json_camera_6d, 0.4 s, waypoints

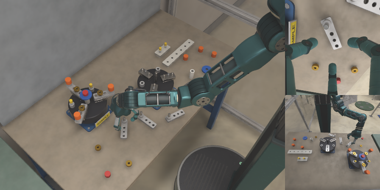R -88 112 1322, -1 60 80, 61 64 -47, 66, tips 0 -41 152, 36 21 152, -36 21 152. Camera 1221, 1 -60 -80
{"arm": {"position": [-0.088, 0.112, 1.322], "rotation": [0.789, -0.487, 0.373, 0.614, 0.636, -0.468], "gripper": 0.066, "thumb": [0.000, -0.041, 0.152], "index": [0.036, 0.021, 0.152], "middle": [-0.036, 0.021, 0.152]}}

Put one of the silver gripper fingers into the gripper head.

{"arm": {"position": [-0.096, 0.122, 1.348], "rotation": [0.865, -0.398, 0.306, 0.502, 0.694, -0.517], "gripper": 0.066, "thumb": [0.000, -0.041, 0.152], "index": [0.036, 0.021, 0.152], "middle": [-0.036, 0.021, 0.152]}}
